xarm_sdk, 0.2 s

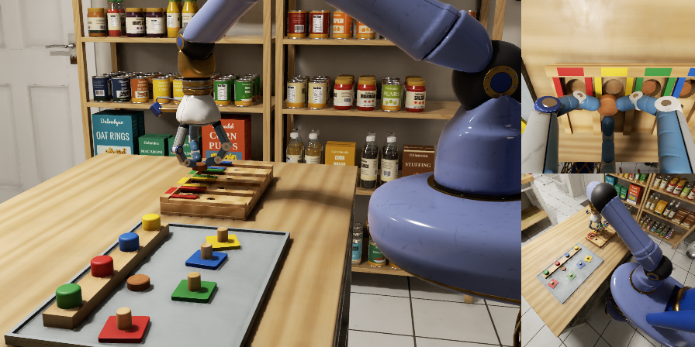R 579 -184 77, -1 0 -100, -50 -87 0, 25, tips 0 -21 132, 18 10 133, -17 10 132. Base. Camera 227 916 384, 19 -94 -27, -98 -20 0
arm.set_servo_cartesian([578.9, -183.7, 77.0, -180.0, 0.4, -30.0])
arm.set_gripper_position(148)
arm.move_thumb(0.0, -21.0, 132.2)
arm.move_index(17.6, 10.3, 132.6)
arm.move_middle(-17.2, 10.0, 132.3)
base.move(0.0, 0.0, 0.0)

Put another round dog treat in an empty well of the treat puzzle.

arm.set_servo_cartesian([582.2, -194.3, 59.7, -180.0, 0.0, -29.9])
arm.set_gripper_position(59)
arm.move_thumb(0.0, -13.2, 127.5)
arm.move_index(7.3, 4.1, 126.1)
arm.move_middle(-6.6, 4.5, 125.2)
